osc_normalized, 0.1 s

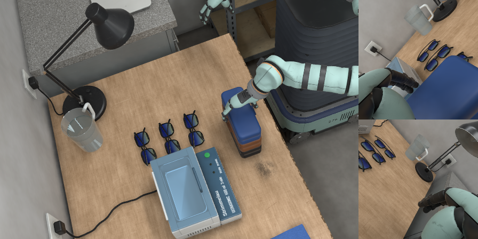R 465 44 225, 0 0 -100, 100 0 0, 81, tips 13 -10 103, 18 89 104, 3 89 105. L 523 381 168, 0 0 -100, -100 1 0, 81, tips 12 11 103, 18 -88 104, 4 -89 105. Camera 728 1006 1359, -1 -49 -87, -94 30 -16

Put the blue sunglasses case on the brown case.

[0.000, 0.000, 0.000, 0.000, 0.000, 0.000, -1.00, 0.000, 0.000, 0.000, 0.000, 0.000, 0.000, 0.000, 0.000, 0.000, -0.003, -0.002, 0.072, 0.000, 0.000, 0.000, -1.00, 0.000, 0.000, 0.000, 0.000, 0.000, 0.000, 0.000, 0.000, 0.000]
